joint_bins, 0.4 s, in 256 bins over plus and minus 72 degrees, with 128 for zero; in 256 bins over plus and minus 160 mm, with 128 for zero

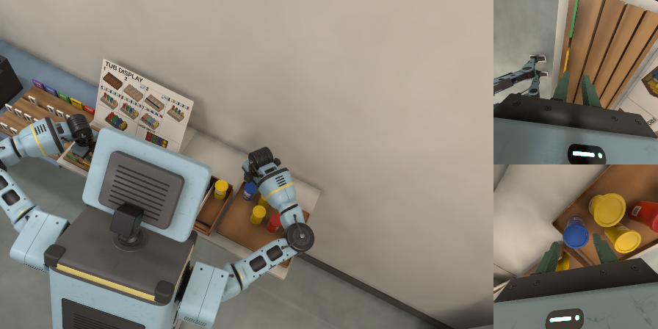R joints 115 48 -83 93 -90 97 -98, 541 -284 970, -1 0 -100, -59 -81 1, 63. L joints 119 69 -93 113 -90 89 -56, 452 364 939, 1 0 -100, 99 -16 1, 24. Torso joints 413. Base. Camera -170 -263 2335, 50 2 -86, 28 -95 14

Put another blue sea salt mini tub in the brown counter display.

126 128 127 128 127 126 128 145 128 128 128 128 128 128 128 56 128 128 128 128
